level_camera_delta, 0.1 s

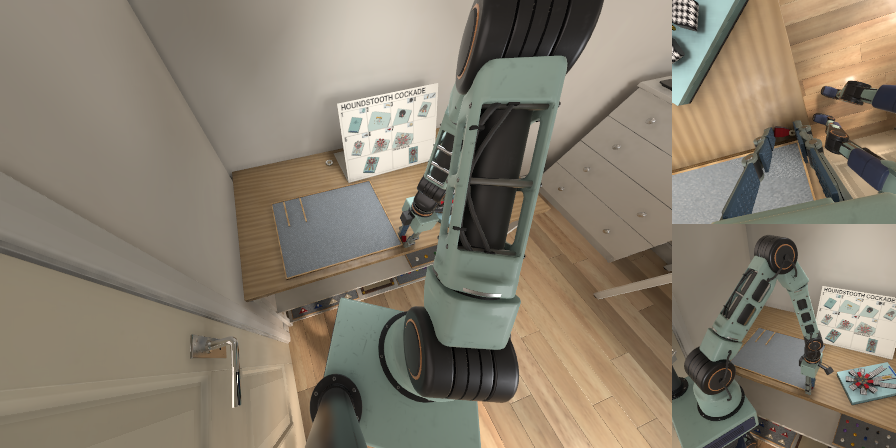R 248 708 370, 0 100 0, 28 0 -96, 35. Base. Camera 730, 0 86 52, 100 0 0

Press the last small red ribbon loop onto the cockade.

R500498500500500500465 B500500500
